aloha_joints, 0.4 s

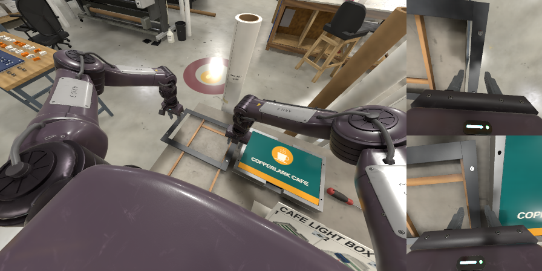R joints 89 -5 -122 65 -60 12 -15, 506 38 948, 0 0 -100, -2 -100 0, 48. L joints 90 53 -122 72 -59 9 111, 519 413 946, 0 0 -100, 2 100 0, 48. Torso joints 885. Base. Head 26 57. Camera 121 34 1582, 48 23 -84, 44 -90 0
[1.565, 0.917, -2.127, 1.265, -1.027, 0.151, 1.941, 0.44, 1.550, -0.084, -2.135, 1.133, -1.040, 0.204, -0.269, 0.44, 0.885, 0.000, 0.000, 0.000, 0.451, 0.999]

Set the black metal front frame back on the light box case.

[1.590, 0.928, -2.132, 1.285, -1.041, 0.151, 1.945, 0.44, 1.567, -0.073, -2.122, 1.154, -1.052, 0.204, -0.266, 0.44, 0.854, 0.000, 0.000, 0.000, 0.451, 0.999]
